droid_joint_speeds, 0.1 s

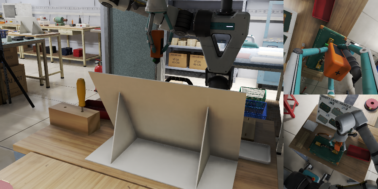R joints 129 54 -99 111 -63 102 59, 412 -189 1055, -7 0 -100, -100 3 7, 35, tips 0 -15 197, 25 14 199, -23 14 199. Torso joints 255. Camera 1371 243 1222, -84 -43 -32, -46 89 1

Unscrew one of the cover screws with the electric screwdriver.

[0.00, 0.00, 0.00, 0.00, 0.00, 0.00, 0.00, 0.88, 0.000, 0.000, 0.000, 0.000, 0.000, 0.000, 0.000, 0.000, 0.000, 0.000]
